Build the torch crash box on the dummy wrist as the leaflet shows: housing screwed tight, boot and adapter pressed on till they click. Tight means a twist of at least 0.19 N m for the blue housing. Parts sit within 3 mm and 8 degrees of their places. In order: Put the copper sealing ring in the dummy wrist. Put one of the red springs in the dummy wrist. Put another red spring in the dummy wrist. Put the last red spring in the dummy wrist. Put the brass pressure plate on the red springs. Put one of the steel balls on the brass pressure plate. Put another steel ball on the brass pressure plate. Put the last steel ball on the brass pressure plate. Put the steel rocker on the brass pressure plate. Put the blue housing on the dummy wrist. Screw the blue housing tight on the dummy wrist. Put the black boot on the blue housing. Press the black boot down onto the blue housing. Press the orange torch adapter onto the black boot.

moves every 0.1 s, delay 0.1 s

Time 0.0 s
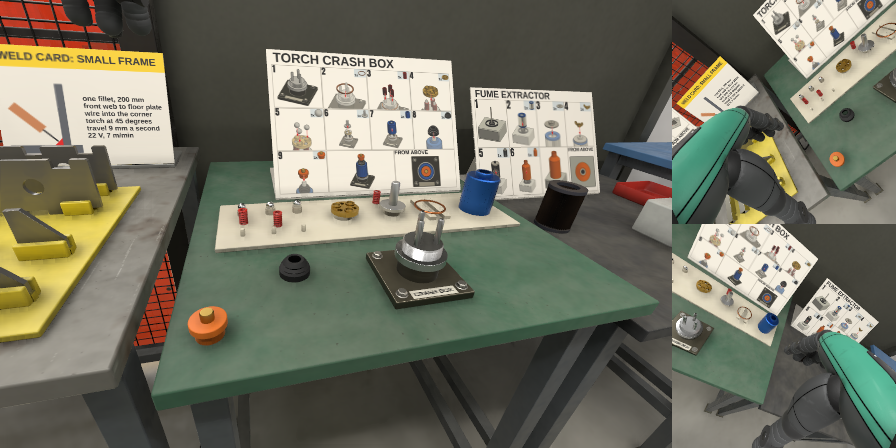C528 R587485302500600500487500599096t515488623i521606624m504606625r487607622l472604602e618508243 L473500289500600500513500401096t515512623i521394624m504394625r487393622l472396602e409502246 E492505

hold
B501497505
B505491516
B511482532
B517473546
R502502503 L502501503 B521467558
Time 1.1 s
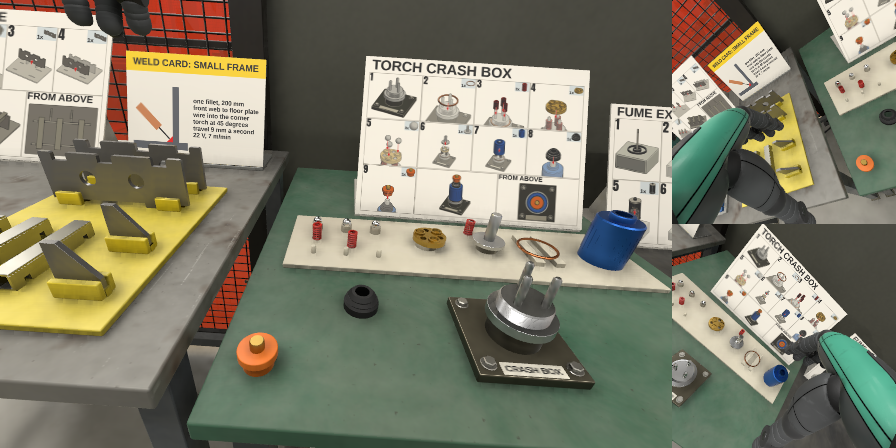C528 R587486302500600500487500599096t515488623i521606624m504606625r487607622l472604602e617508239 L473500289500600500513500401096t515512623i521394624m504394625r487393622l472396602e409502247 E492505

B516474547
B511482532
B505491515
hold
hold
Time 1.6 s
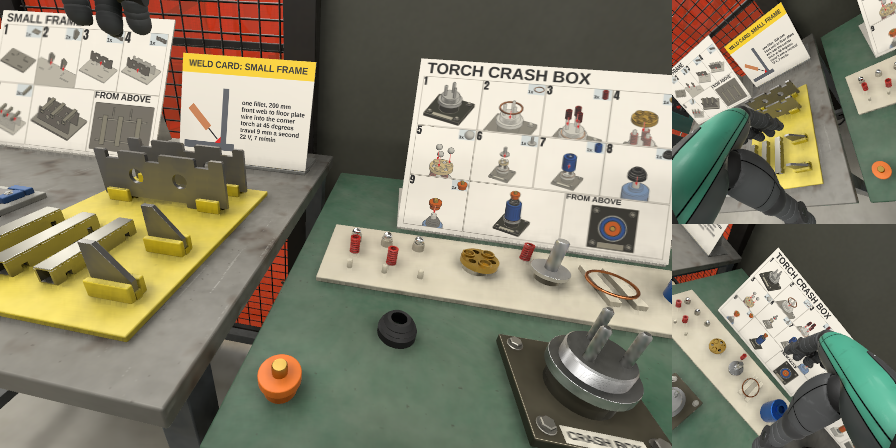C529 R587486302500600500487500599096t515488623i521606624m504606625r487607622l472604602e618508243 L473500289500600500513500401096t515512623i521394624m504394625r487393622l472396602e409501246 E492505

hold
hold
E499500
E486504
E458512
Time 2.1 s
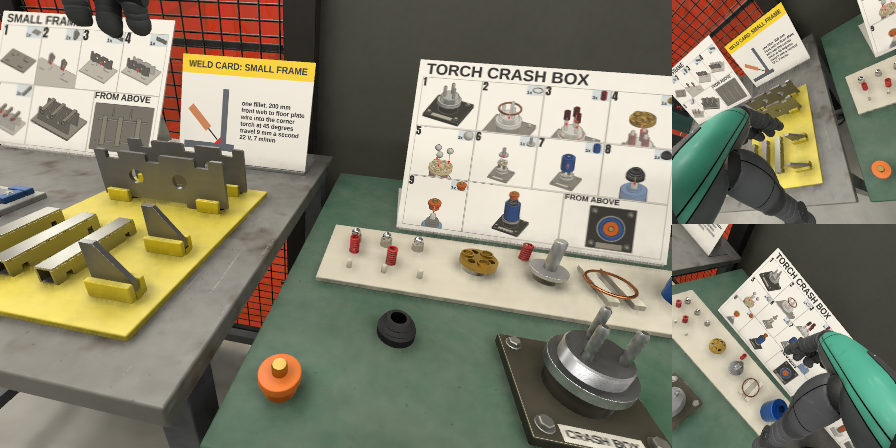C529 R587486302500600500487500599096t515488623i521606624m504606625r487607622l472604602e618508243 L473500289500600500513500401096t515512623i521394624m504394625r487393622l472396602e409502246 E492505

L500499499 E424521
E399528
E392530
E406526
R500499499 E438517
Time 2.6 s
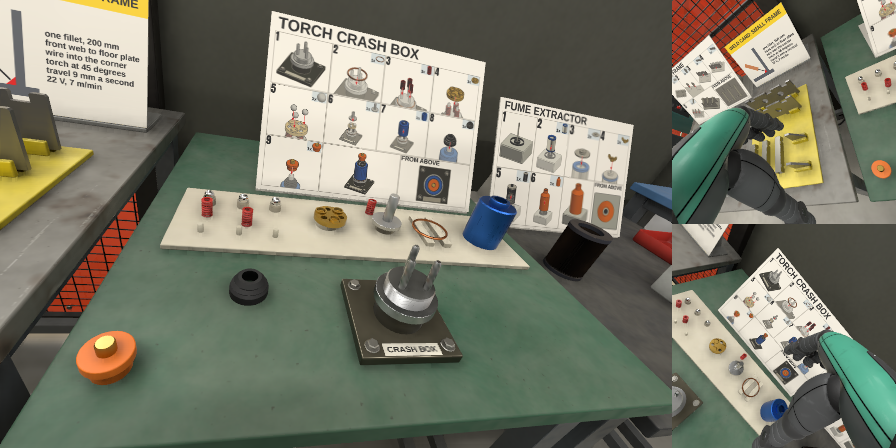C531 R549483329500600500449500586096t515488623i521606624m504606625r487607622l472604602e600506287 L448498273500600500551500414096t515512623i521394624m504394625r487393622l472396602e407499208 E467511

hold
hold
hold
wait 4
Rr500499500
Ri501500500m501500500r500482501l500495503
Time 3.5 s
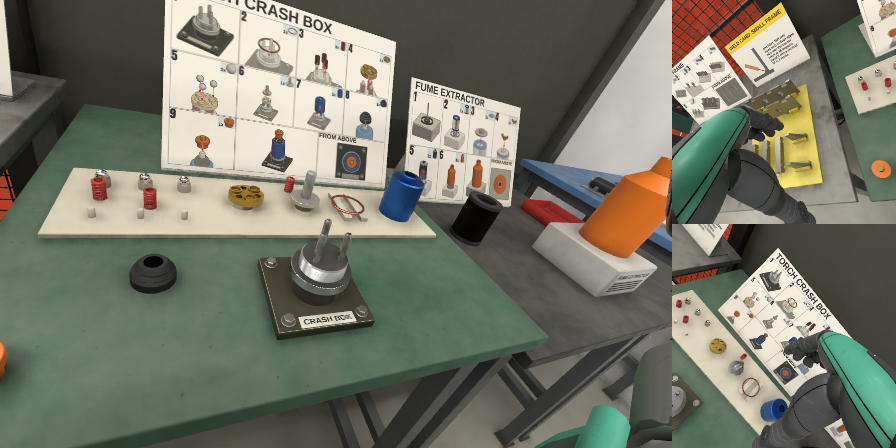C531 R532483335500600500437500577096t515488623i521606624m504606625r487607622l472604602e589506301 L441498264500600500563500423096t515512623i521394624m504394625r487393622l472396602e410499194 E458514

Ri502500500r501452490l503467506
Ri502500500m502500500r502438461l507440489
Rr502456449l507443460
Rl502470455
Rr501498481l500496471
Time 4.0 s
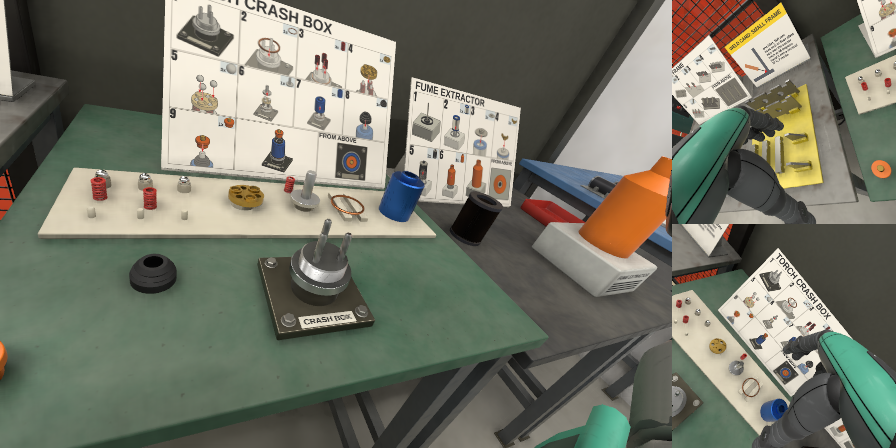C531 R532483335500600500437500577096t515488623i523606624m506606625r489542587l478544591e589506301 L441498264500600500563500423096t515512623i521394624m504394625r487393622l472396602e410499194 E458514

Rl501501489
R500500500t500502501i501495501m500498500r500500495l501500495
R500505503500498500500t500507501i501492501m500492500
R499512506500495500500t500511501i500493501m500488500e501512506
R499520510500491500500t500507501i500495500m500490500
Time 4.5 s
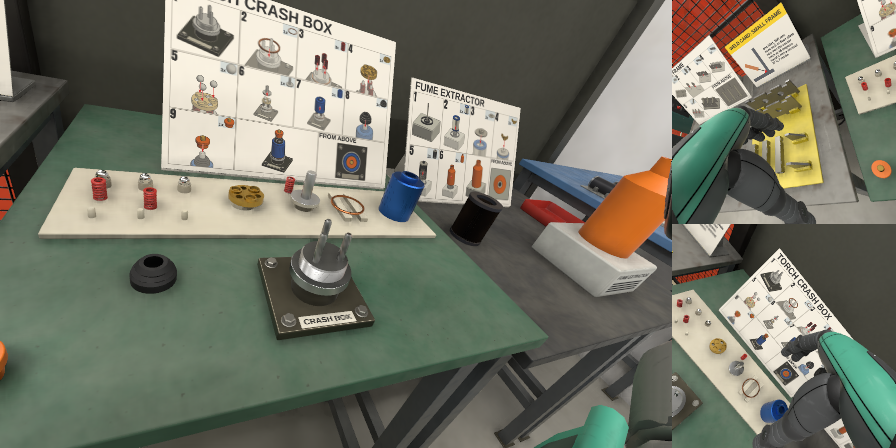C531 R531485336500600500435500576092t515493624i524599625m506601625r490540566l479539560e589507302 L441498264500600500563500423096t515512623i521394624m504394625r487393622l472396602e410499194 E458514

R499526513500488500500t500505500i500495500e506522507
R499530515500486500500t500506501
R497534516500485500500t500501500i500499500
R497535518500485501500t500504500i500498500m500497500
R498536519500484501500t500499499i499500500m501500500
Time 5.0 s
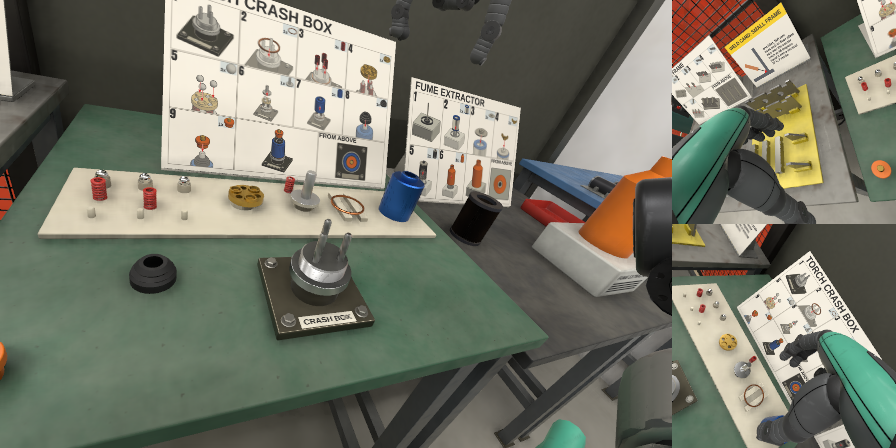C531 R530498343501600500421500561077t515501625i524593625m506594625r490540566l479539559e592517304 L441498264500600500563500423096t515512623i521394624m504394625r487393622l472396602e410499194 E458514

R498536520500484500500i499500500
R498536520500484500500i500501500m500501500
R496535520500485500500
R495535519500485500500
R495537518500484500500
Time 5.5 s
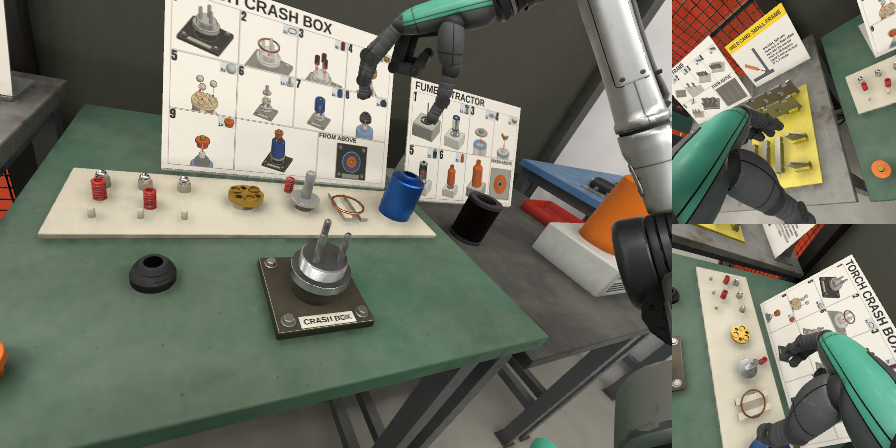C531 R528519354501600500405501532078t515500624i524593625m506593625r490540566l479539559e596526305 L441498264500600500563500423096t515512623i521394624m504394625r487393622l472396602e410499194 E458514

R496539518500484501500
R497536517500486501500
R498531514500487500500e498503502
R498523511501490500500
R498515508501493500500
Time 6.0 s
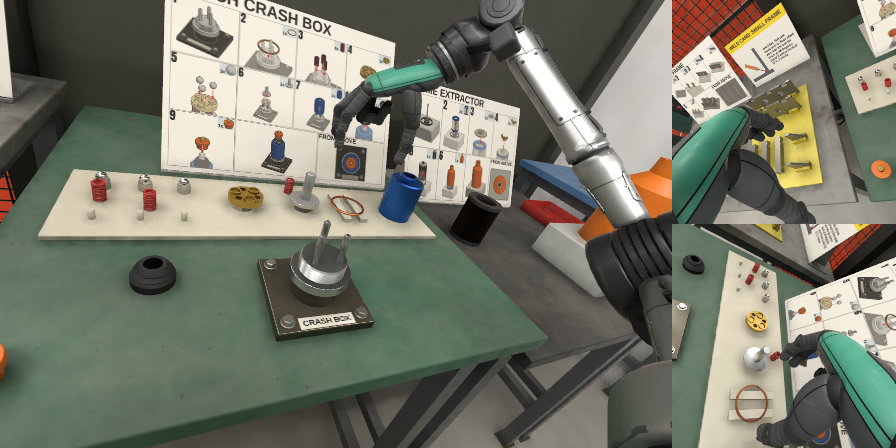C531 R526539363500600500400500506078t515500624i524593625m506593625r490540566l479539559e594531306 L441499264500600500563500423096t515512623i521394624m504394625r487393622l472396602e410500194 E458514

R499509505500496500500
hold
hold
hold
hold
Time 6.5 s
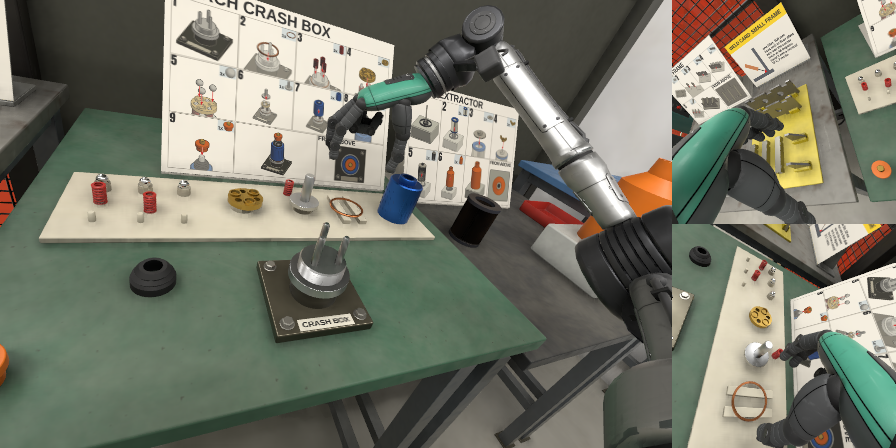C531 R526542365500600500400500501078t515500624i524593625m506593625r490540566l479539559e593531308 L441499264500600500563500423096t515512623i521394624m504394625r487393622l472396602e409500194 E458514

hold
hold
R500499499
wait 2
R500499500
hold
R500501500t500504500i500496500m500496500
R499505500500499500500t500508501i500497500m500497500
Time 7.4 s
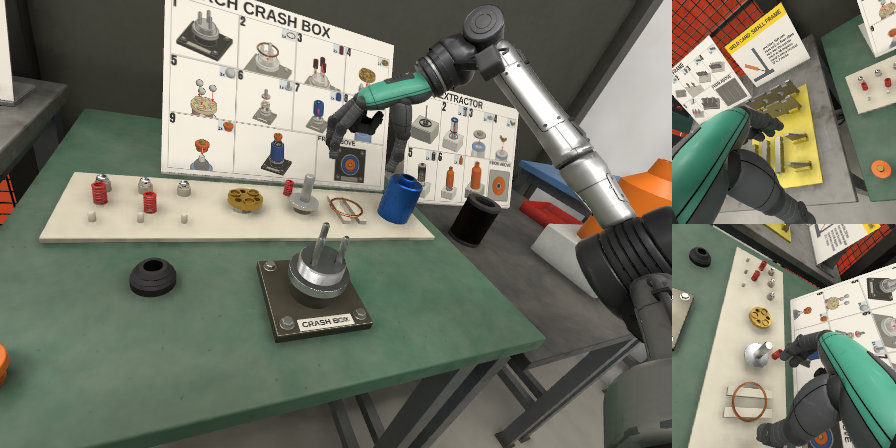C531 R526542365500600500400500501078t515500624i524593625m506593625r490540566l479539559e593531308 L441499264500600500563500423096t515512623i521394624m504394625r487393622l472396602e409500194 E458514

R499510500t500503500i500499500m500499500
R499515501500498500500i500499500m500499500
R500519501500498500500
R500521501500497500500
R499522501500497500500i500499500
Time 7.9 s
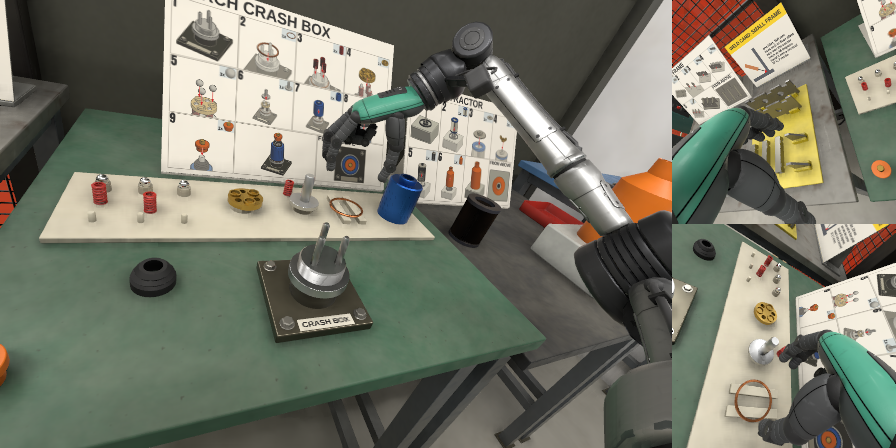C531 R525548366500600500400500499071t515504624i524590625m506590625r490540566l479539559e594532307 L441499264500600500563500423096t515512623i521394624m504394625r487393622l472396602e410500194 E458514

R499521501500497501500
R500518501
R502514500500499500500
R502508499500499500500
R501503499
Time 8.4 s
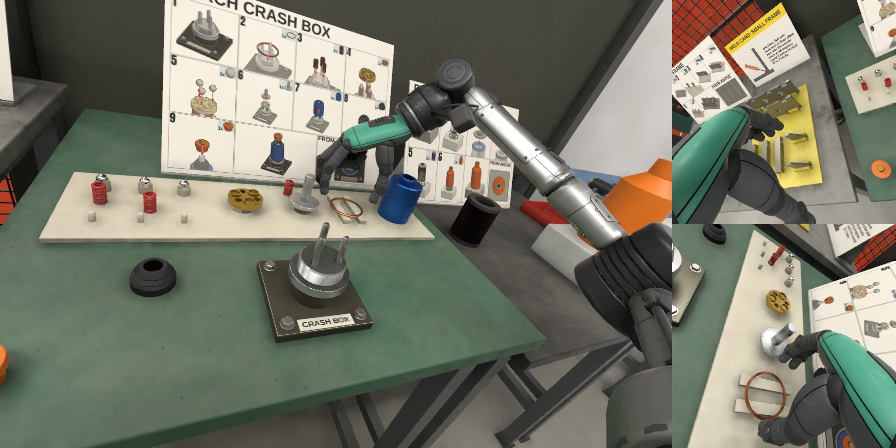C531 R525559366500600500400500495071t515504624i523589625m506590625r490540566l479539559e595535306 L441499264500600500563500423096t515512623i521394624m504394625r487393622l472396602e409500194 E458514

hold
hold
R500500500
R500502500
R500504500
R501504500
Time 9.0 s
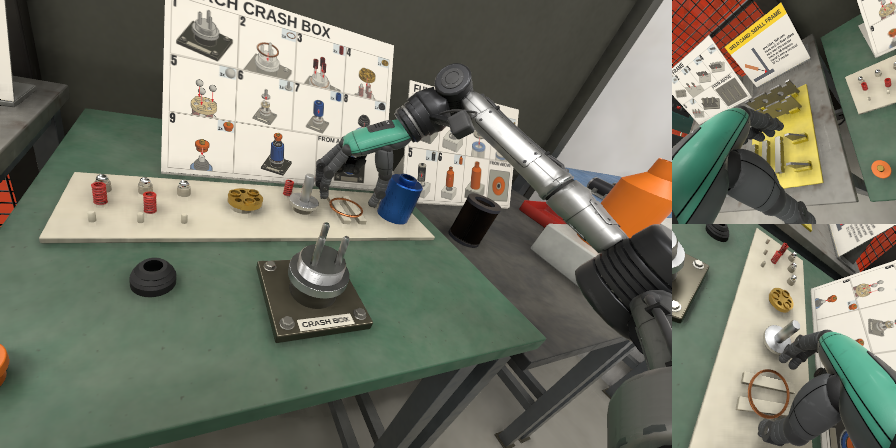C531 R525560366500600500400500494071t515504624i523589625m506590625r490540566l479539559e596535306 L441499264500600500563500423096t515512623i521394624m504394625r487393622l472396602e409500194 E458514

R501505499
R501506499
R501506499
R501504499
R500503499
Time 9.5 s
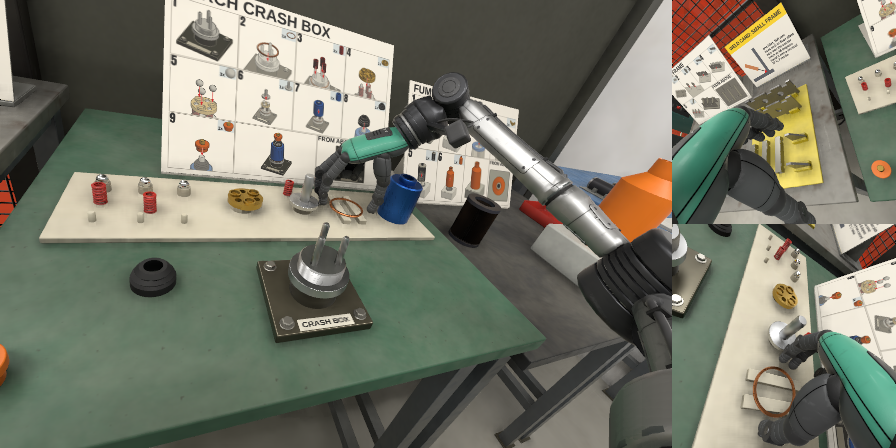C531 R526563366500600500400500494071t515504624i523589625m506590625r490540566l479539559e597536306 L441499264500600500563500423096t515512623i521394624m504394625r487393622l472396602e409500194 E458514

hold
hold
R501500500
hold
hold
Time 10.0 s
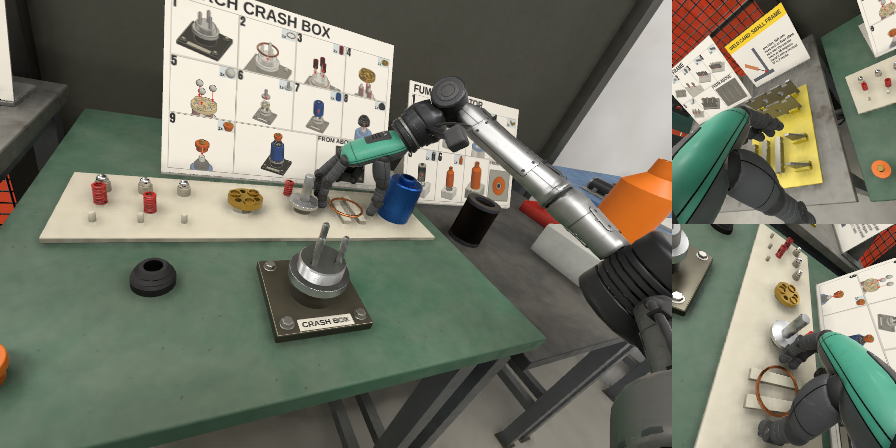C531 R526564366500600500400500494071t515504624i523589625m506590625r490540566l479539559e597536305 L441499264500600500563500423096t515512623i521394624m504394625r487393622l472396602e410500194 E458514

hold
Rt500506500i500496500m500496500
Rt500512500i500490500m500490500
Rt500512500i500488500m500488500
Rt500505500i500499500m500498500
Rt500508500i500498500m500499500r500500497l500501498
Rt500509500m500499499l501500497
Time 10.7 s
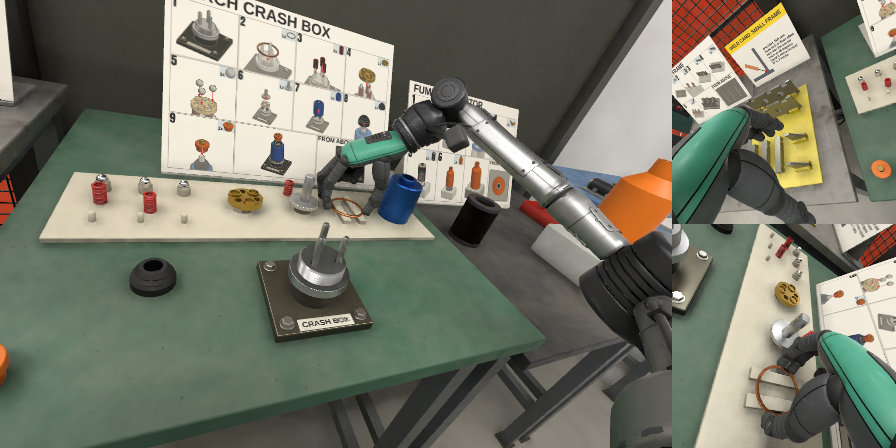C531 R526564366500600500400500494055t515511624i524582626m506581626r490540566l479539559e597536305 L441499264500600500563500423096t515512623i521394624m504394625r487393622l472396602e409500194 E458514

Rt500509500i500495500m500496499r500500497l501501497
Rm500495499r500500497l501501498
Rt501508499i499494499l501500498
Rr500500497l500500498
Rl500500498
R500497500t501509499r500501497l500500498
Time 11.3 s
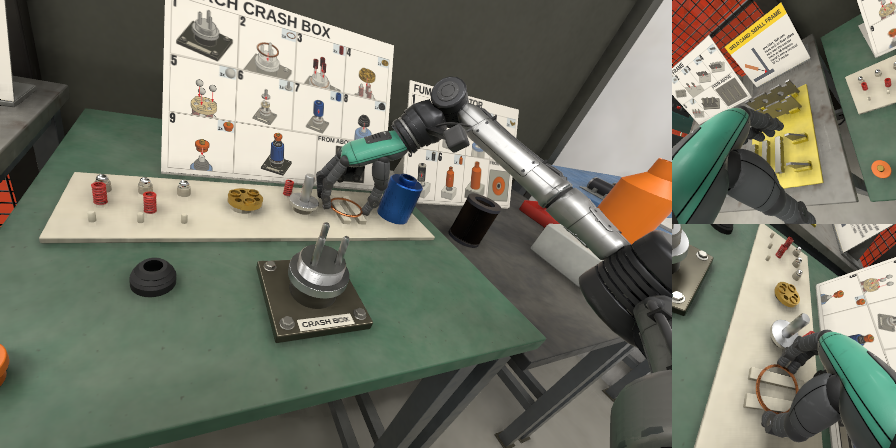C531 R526564366500600500400500494054t515513624i524582625m506582625r490540561l479540555e597536305 L441499264500600500563500423096t515512623i521394624m504394625r487393622l472396602e410500194 E458514

R500492500
R500486499i500496500r500501498l500501498
R501479499
R501474499
R500471498500500499500r500501499l500501499
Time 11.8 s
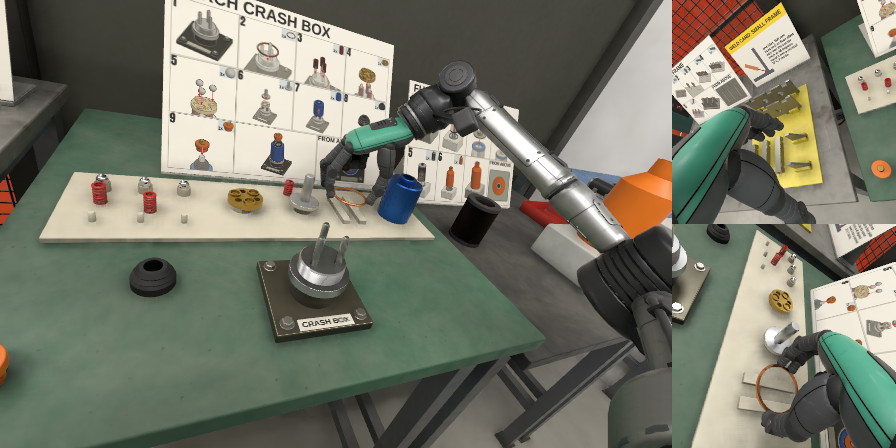C531 R526557366500600500400500494054t516513624i524582625m506582625r490541557l478541552e596535306 L441499264500600500563500423096t515512623i521394624m504394625r487393622l472396602e409500194 E458514

R499471495
R497473490e498491501
R495476485500501500500i499495500r499501499
R494479479
R494483475500501500500
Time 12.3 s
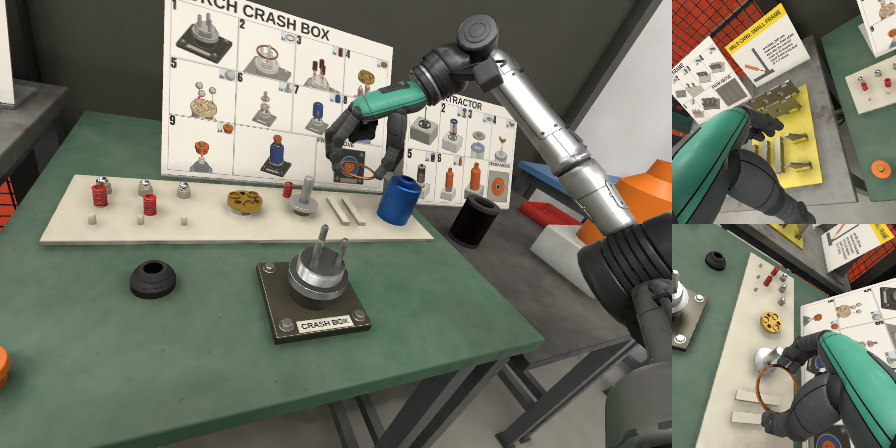C531 R525545362500600500400500495054t516513624i524582625m506582625r490542556l478542551e594532307 L441499264500600500563500423096t515512623i521394624m504394625r487393622l472396602e409500194 E458514

R494485472500502500500
R494486470
R493489469499501500500
R493492469499501500500
R493497469500501500500
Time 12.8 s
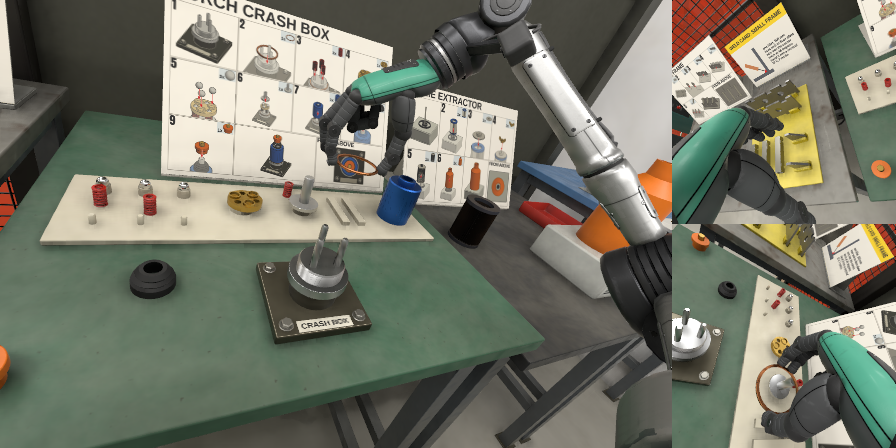C531 R521537346500600500400500497054t516513624i523582625m506582625r489543556l478542551e598532304 L441500264500600500563500423096t515512623i521394624m504394625r487393622l472396602e409500194 E458514

R494500469500501500500
R495500469
R495500469499501500500
R494500468
R493500468500501500500
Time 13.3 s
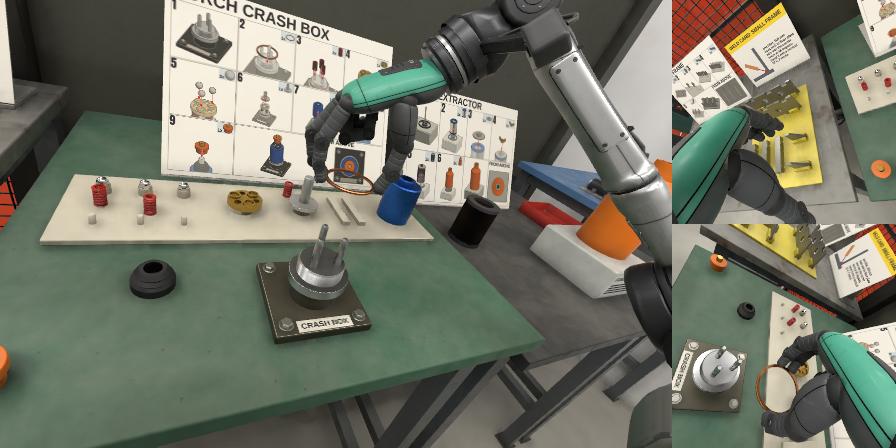C531 R517537329501600501400501499054t516513624i523582625m506582625r489543556l478542551e603533300 L441500264500600500563500423096t515512623i521394624m504394625r487393622l472396602e409500194 E458514

R492500469500501500500
R493503471
R495508477e504506497
R497512485
R499514493
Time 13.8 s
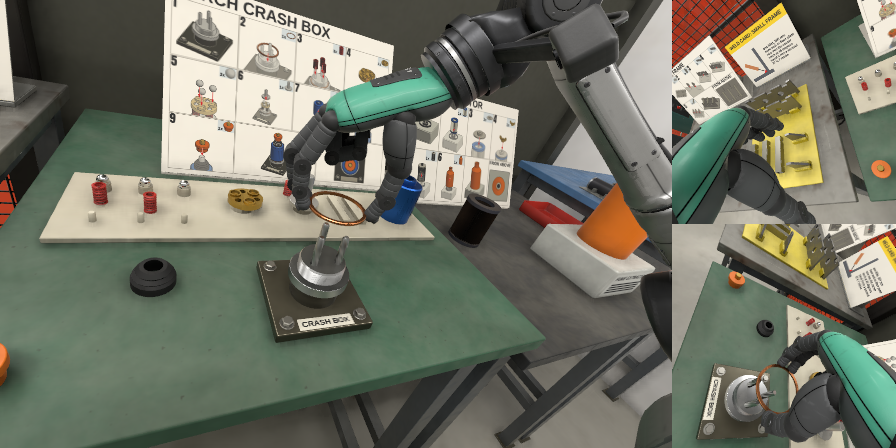C531 R514538315501600501400501501054t516513624i523582625m506582625r489543556l478542551e606534298 L441499264500600500563500423096t515512623i521394624m504394625r487393622l472396602e409500194 E458514

R500510498
R501506499
hold
hold
hold
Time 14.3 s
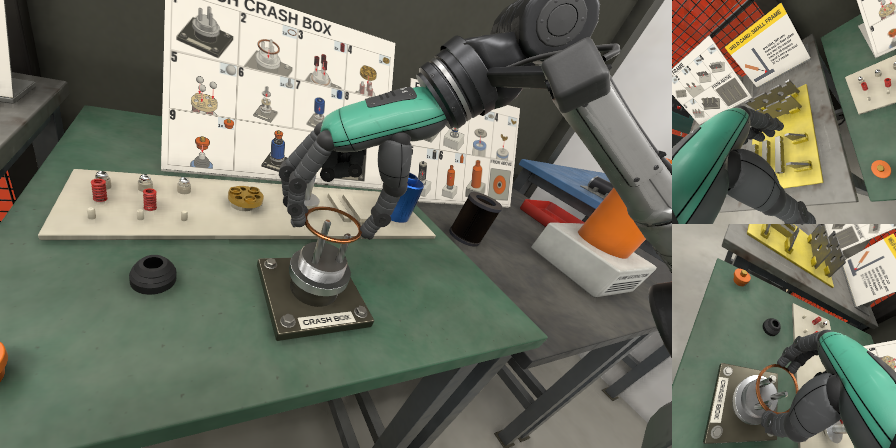C531 R514542313501600501400501501054t516513624i523582625m506582625r489543556l478542551e608535295 L441498264500600500563500423096t515512623i521394624m504394625r487393622l472396602e410499194 E458514

R500501501
R501503501499501500500
R502506501
R502508501499500500500
R501510501
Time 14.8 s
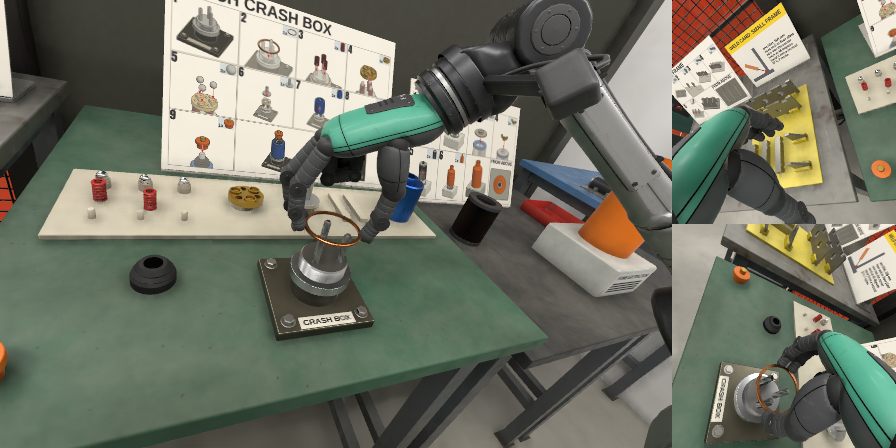C531 R515543313501600499400501501054t516513624i523582625m506582625r489543556l478542551e609535295 L441498264500600500563500423096t515512623i521394624m504394625r487393622l472396602e410499194 E458514

R501511500
R501511500
R501510500
R500508499
R500505499
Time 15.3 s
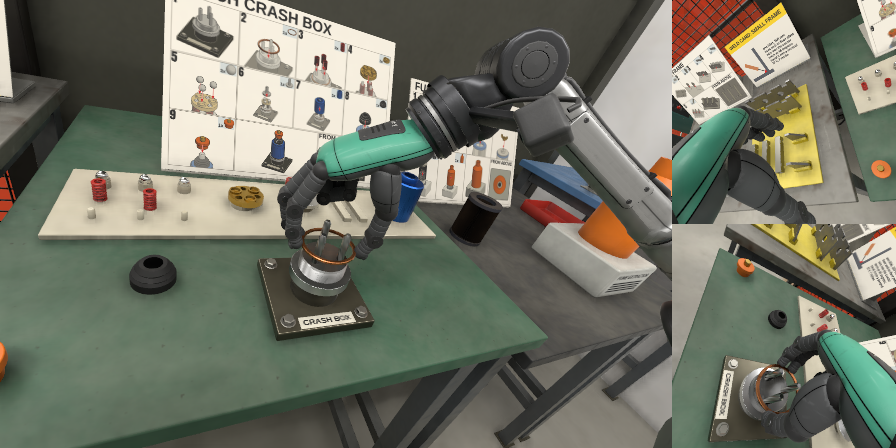C531 R515550314501600499400501501054t516513624i523582625m506582625r489543556l478542551e611536292 L441498264500600500563500423096t515512623i521394624m504394625r487393622l472396602e410499194 E458514

R500502500
hold
hold
R500500499
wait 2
R500501500
R500503500
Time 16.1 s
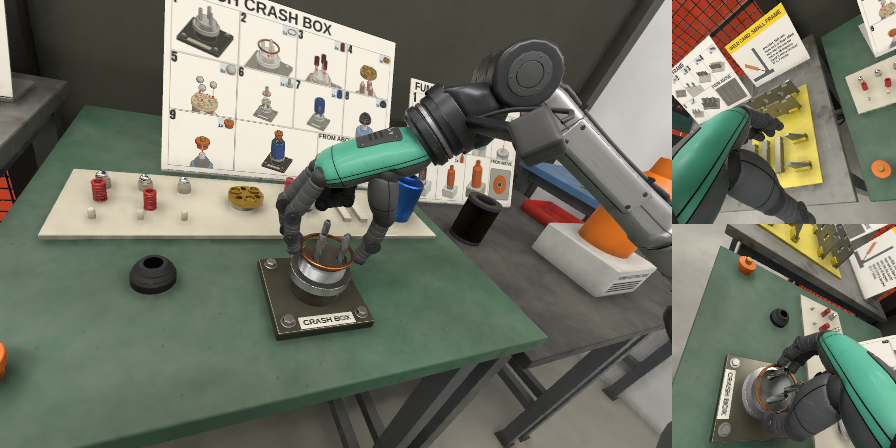C531 R515551313501600499400501501054t516513624i523582625m506582625r489543556l478542551e611536292 L441498264500600500563500423096t515512623i521394624m504394625r487393622l472396602e410499194 E458514

R500504499
R500504499t499509499i500495500m500497500
R500505499
R500505499
R500505500
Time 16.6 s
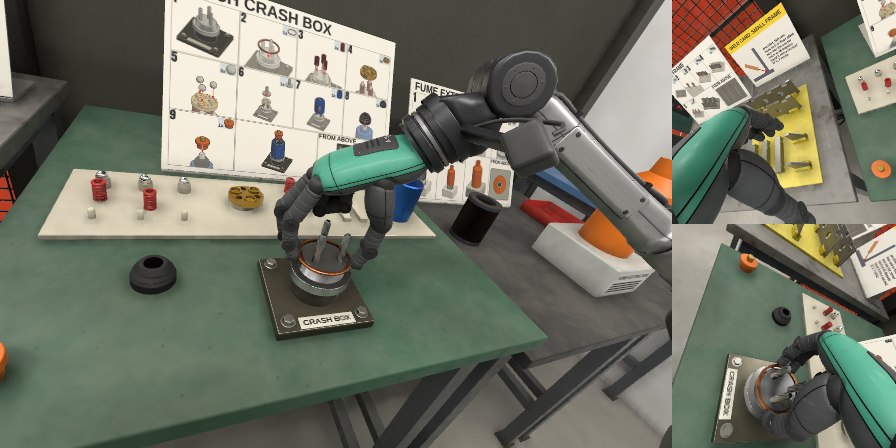C531 R515553313501600499400501501054t515513624i524582625m506582625r489543556l478542551e612537291 L441498264500600500563500423096t515512623i521394624m504394625r487393622l472396602e410499194 E458514

R500504500
R500502500
Rt502509499m500496499
hold
hold
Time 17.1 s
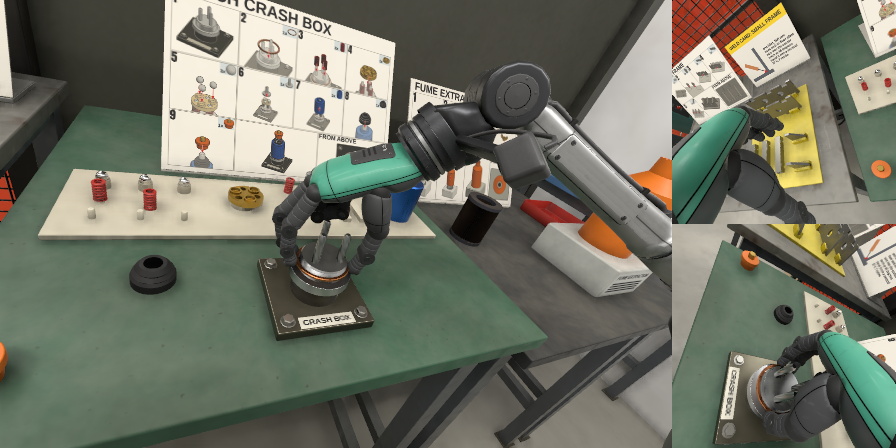C531 R515555313501600499400501501054t514513624i524582625m506582625r489543556l478542551e612537290 L441498264500600500563500423096t515512623i521394624m504394625r487393622l472396602e410499194 E458514

Rt500504500i500498500m500498500
R501500500t499500500i500501500m500500501
Rt499499500m500501500
Rt499499500i500502500m500502500
Rt500498500i500502500m500503500
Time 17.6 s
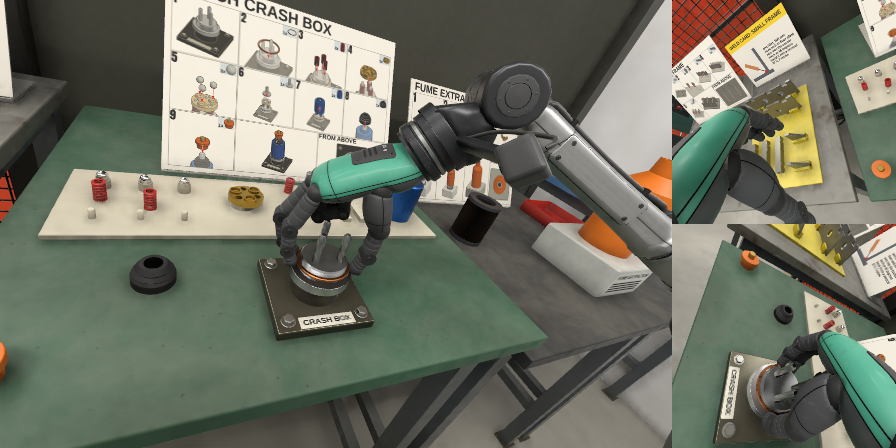C531 R515555313501600499400501501056t514512624i524583625m506583626r489543556l478542551e613537290 L441498264500600500563500423096t515512623i521394624m504394625r487393622l472396602e410499194 E458514

Rt500497500i500503500m500503500
R500500500t500492500i500507500m500508500r500500503l501498502
Rt501493500i500505500m500506500r500499504l500499503
Rm500503500r500498507l501498506
Rl500500504
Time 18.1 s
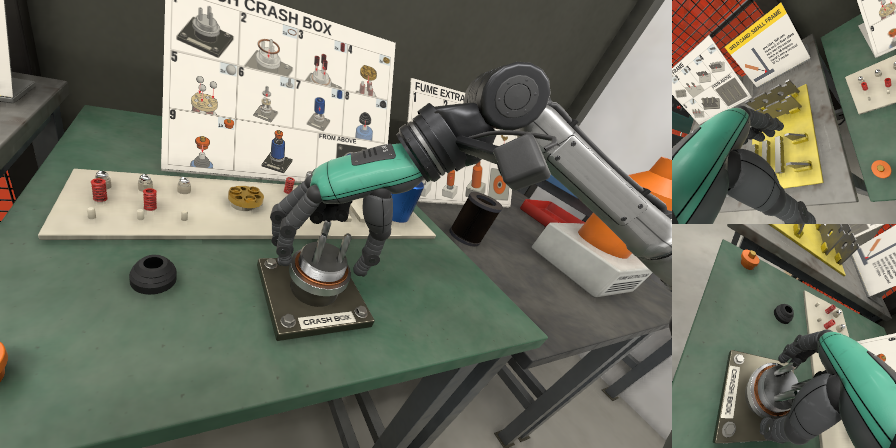C531 R515555313501600499400501501070t514505624i524590626m506591625r490542558l478540553e613537290 L441498264500600500563500423096t515512623i521394624m504394625r487393622l472396602e410499194 E458514

R500496499r500501503l500500502
R500491498r500500502l500500502
R500484498r500500502
R500477499
R500473500r500500501l501500501
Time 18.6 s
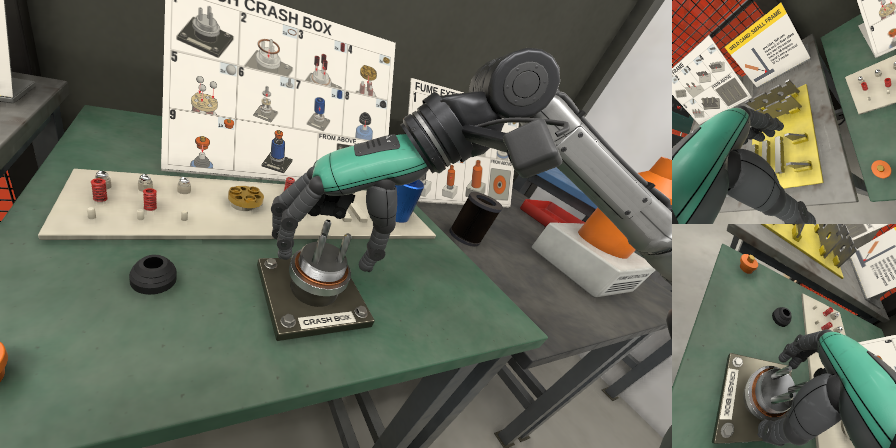C531 R515553313501600499400501501072t515503624i524590626m506591625r490541564l478540557e612536291 L441498264500600500563500423096t515512623i521394624m504394625r487393622l472396602e410499194 E458514

R500473500r500499501
R501476500
R501481501l500499501
R500488501
hold
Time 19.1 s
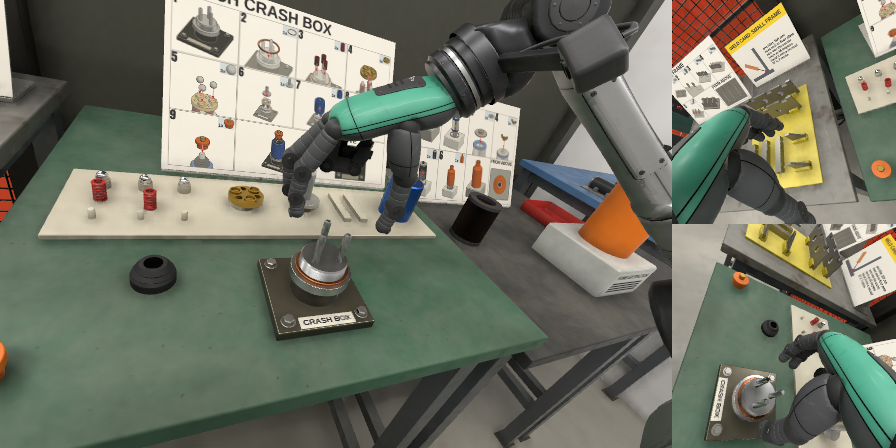C531 R515539313501600499400501501072t515503624i524590626m506591625r490540566l479539559e607534296 L441498264500600500563500423096t515512623i521394624m504394625r487393622l472396602e410499194 E458514

R500499500
hold
hold
R498500506500499500500t500506500i500495500m500494500
R496501514t500512500i500489500m500489500
R494502522500498500500t500513500i500488500m500488500
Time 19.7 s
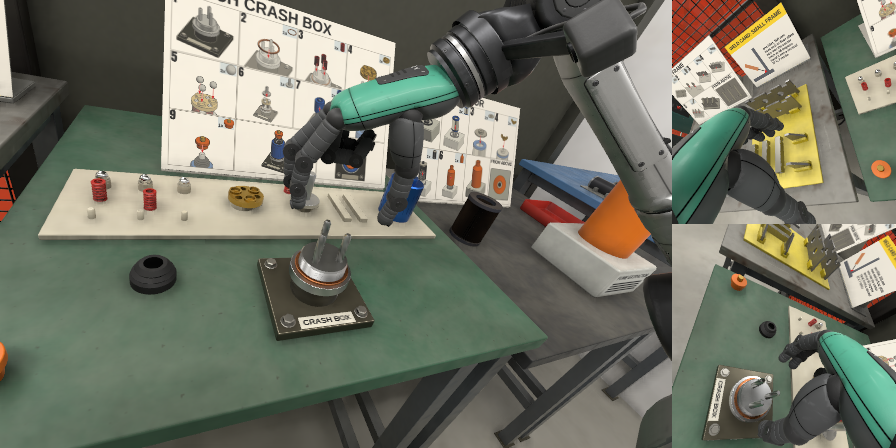C531 R515537314501600499400501501070t515504624i524589626m506589625r490540566l479539560e606534297 L441498264500600500563500423096t515512623i521394624m504394625r487393622l472396602e410499194 E458514

R492502528500496500500t500511500i500488500m500488500
R491502534500495500500t500510500i500488500m500488500
R490502538501495500500t500509500i500494500m500495500
R489501539501496500500t500502500i500495500m500495500e479495515
R488501537501496500500t500503500
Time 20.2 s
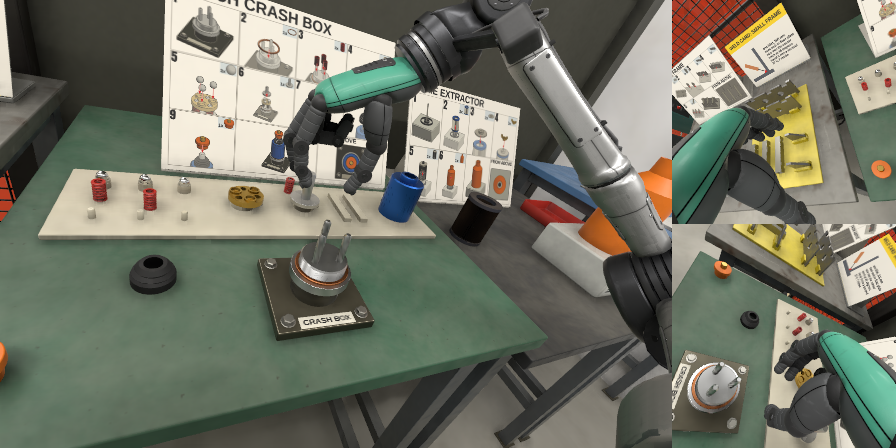C531 R511539330501600499400501494034t515522624i524571626m506571625r490540566l479539560e598533304 L441498264500600500563500423096t515512623i521394624m504394625r487393622l472396602e410499194 E458514

R488501536501495501500t500501499i499497499m500498499
R488503536501495501500t500507499i499495499m500496499r500501498l500501498
R488502538501496500500t500499500i500499500m500499500r501500500l500501500e473494513
R489501538501496500500t500503500i500499500m500498500r500500499l500500499
R490500539501495500500t500499501i500502501m500501501r500500501l500500501
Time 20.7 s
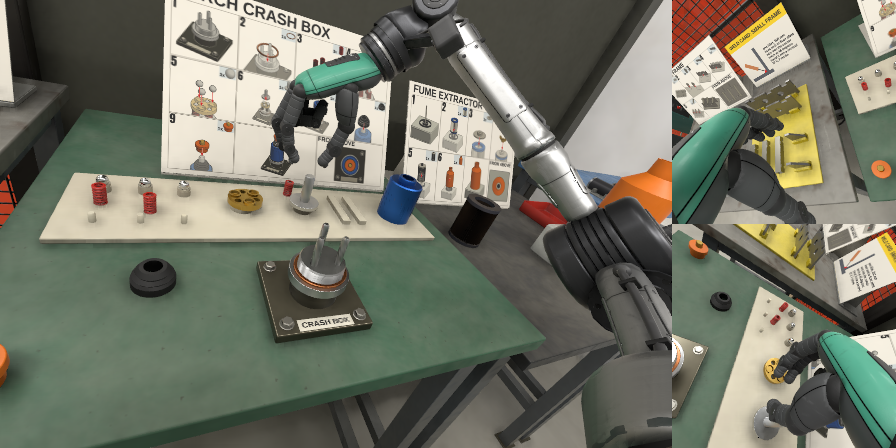C531 R504541350501600499401500485025t515527624i523566625m506567625r490540565l478539559e584531312 L441499264500600500563500423096t515512623i521394624m504394625r487393622l472396602e409500194 E458514

R490502537501495501500i500502500m500501500
R492512528
R495523518501499500500
R498530510
R499530505
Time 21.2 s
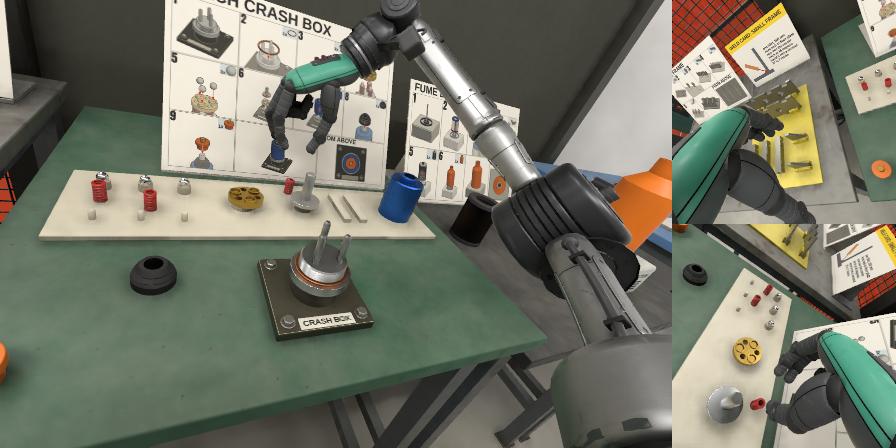C531 R500544366500600499402500479028t515526625i524568625m506568625r490540566l478539559e570530317 L441498264500600500563500423096t515512623i521394624m504394625r487393622l472396602e410500194 E458514

R500524502501500500500
R500517500
R500509500
Re503498499
hold
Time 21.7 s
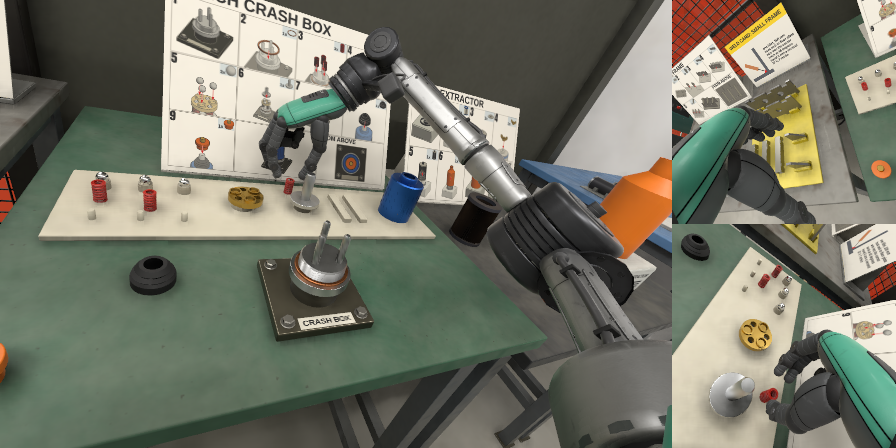C531 R499557368500600500402500479028t515526625i524568625m506568625r490540566l478539559e572535316 L441498264500600500563500423096t515512623i521394624m504394625r487393622l472396602e410500194 E458514

hold
hold
hold
R501500500
R502501500
R503503500
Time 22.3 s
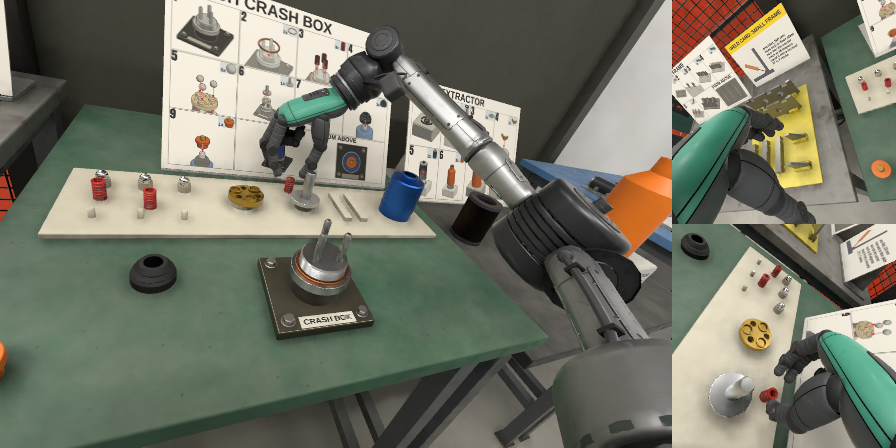C531 R500557368500600500402500479028t515526625i524569625m506568625r490540566l478539559e573533316 L441498264500600500563500423096t515512623i521394624m504394625r487393622l472396602e410499194 E458514

R503503500
R503504500
R502505500
R502506500
R501506501
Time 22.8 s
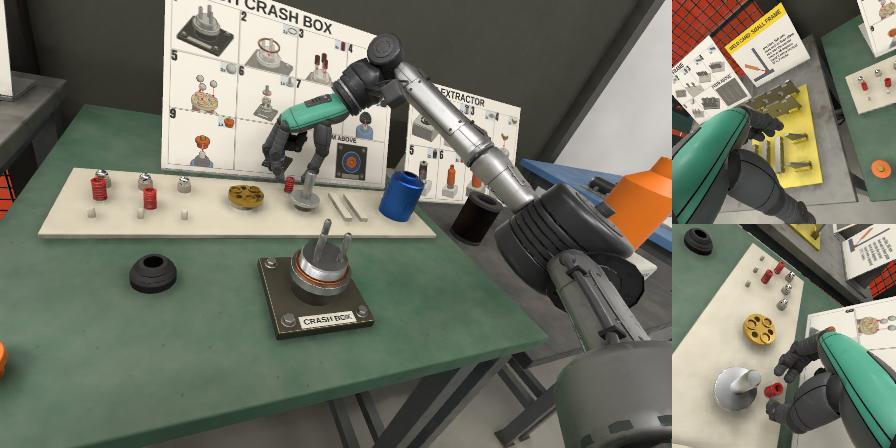C531 R501559368500600500402500479028t515526625i524569625m506568625r490540566l478539559e574534316 L441498264500600500563500423096t515512623i521394624m504394625r487393622l472396602e410499194 E458514

R501504501
R500503500
hold
hold
Rt500502500m500499500
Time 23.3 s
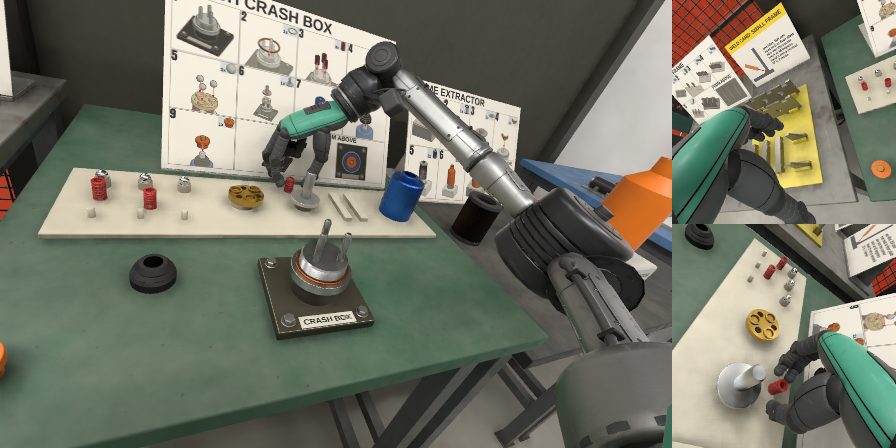C531 R501561369500600500402500479028t515526625i524569625m506568625r490540566l478539559e575535316 L441498264500600500563500423096t515512623i521394624m504394625r487393622l472396602e410499194 E458514

Rt500506500i500496500m500496500
hold
Rt500505500i500496500m500495500
Rt500505500i500496500m500495500
Rt500505500i500496500m500495500
Rt500505500i500496500m500495500
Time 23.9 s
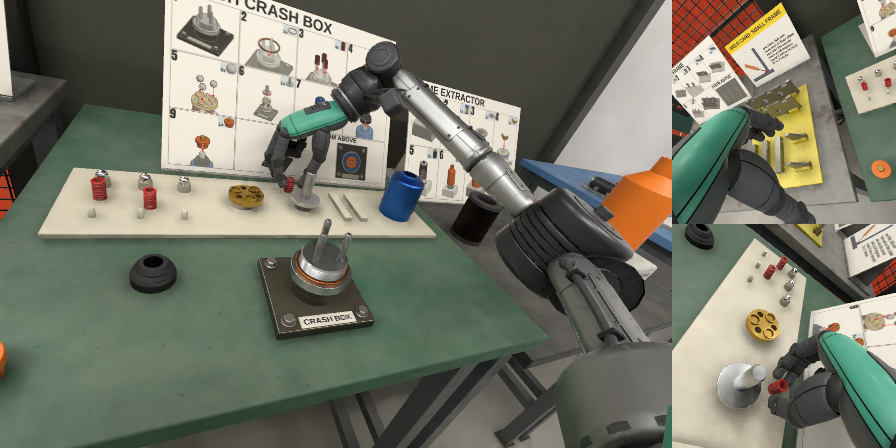C531 R501561369500600500402500479016t515533625i524564625m506562625r490540566l478539559e575535316 L441498264500600500563500423096t515512623i521394624m504394625r487393622l472396602e410499194 E458514

Rt500505500i500496500m500495500
Rt500501499i500495500m500499500
Rt500504498i500499499m500499499
R501500500t500507498i499498499m500498499r500500498l501500498
Rt500506498i499500499m500499499r500500497
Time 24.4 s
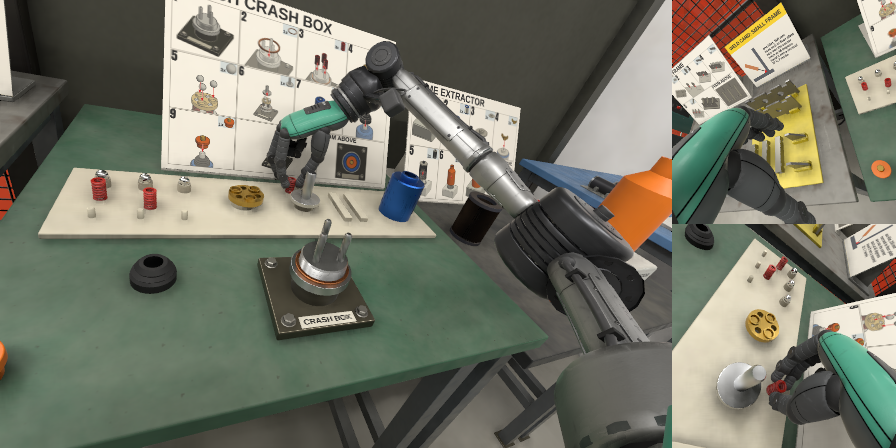C531 R501561369500600500402500479008t515535625i524559626m506558626r490540566l478539559e575535316 L441498264500600500563500423096t515512623i521394624m504394625r487393622l472396602e410499194 E458514

Rl501500497
Rt501504499i500498499m500498499r500500497
R500496499t501503499l500500498
R500490499r500501498
R499483500
